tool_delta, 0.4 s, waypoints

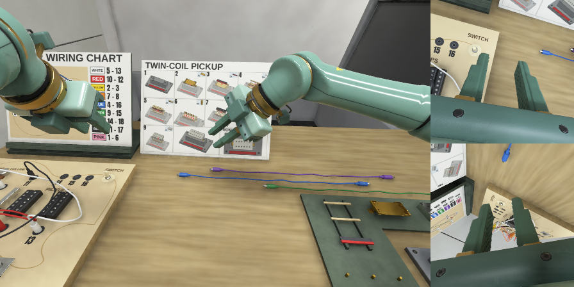R 4 262 414, -66 73 18, 34 51 -79, 24. L -236 202 356, 2 79 61, 100 0 -3, 32. Base. Head -14 34. Camera 418, 0 56 83, 100 0 0

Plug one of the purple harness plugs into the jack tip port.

R537498535505488547500 L500500500 B500500500 E500500
